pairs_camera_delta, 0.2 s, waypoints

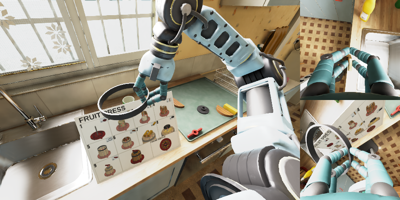R -6 -10 356, -24 71 66, 95 32 1, 0, tips 19 -8 130, 19 6 130, -19 9 129, -19 -4 130. L -446 246 154, -43 83 36, -55 -56 62, 0, tips 19 4 129, 19 -5 130, -19 -10 131, -19 10 131. Base. Head -34 40. Camera 1507, 0 -77 -64

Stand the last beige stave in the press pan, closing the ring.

R: position x=+0 y=-1 z=-1 rotation rx=+0.1 ry=-0.2 rz=+0.3 thumb thumb_x=+1 thumb_y=+22 thumb_z=-14 index index_x=-2 index_y=-30 index_z=-19 middle middle_x=-2 middle_y=-28 middle_z=-17 ring ring_x=-2 ring_y=+32 ring_z=-26 | L: position x=+0 y=+0 z=+0 thumb thumb_x=+0 thumb_y=-20 thumb_z=-13 index index_x=+0 index_y=+31 index_z=-23 middle middle_x=+0 middle_y=+35 middle_z=-24 ring ring_x=+0 ring_y=-35 ring_z=-25 | base forward=+5 left=+56 turn_left=+0.3
